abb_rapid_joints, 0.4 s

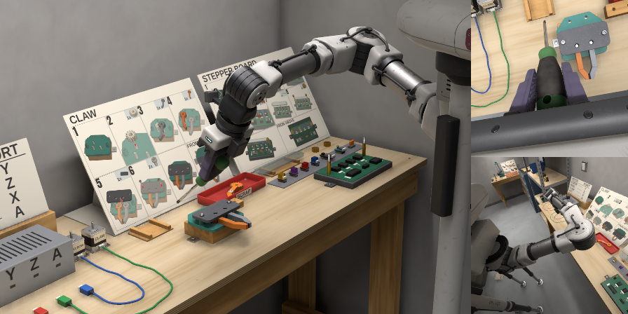R joints 5 107 -85 116 79 -88 -88, 581 393 196, 44 17 -88, 36 -93 0, 33. Torso joints 660. Camera -815 1041 796, 84 -42 -35, -46 -89 -3
MoveAbsJ [4.6,107.1,-84.8,115.9,79.4,-87.8,-88.3], vmax, fine, tool0;
g_MoveTo 32.8;
Set_torso [660.5];

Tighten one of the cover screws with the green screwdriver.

MoveAbsJ [4.8,105.5,-80.1,86.3,107.7,-101.8,-116.6], vmax, fine, tool0;
g_MoveTo 22.8;
